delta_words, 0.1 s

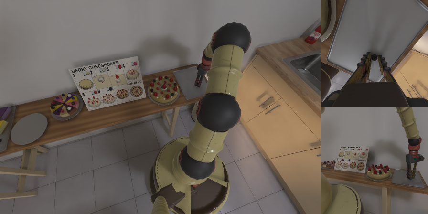R 299 834 684, 0 100 0, 64 0 77, 23. Base. Camera 865, 0 87 49, 100 0 0

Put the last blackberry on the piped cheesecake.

R up 1 B500500500
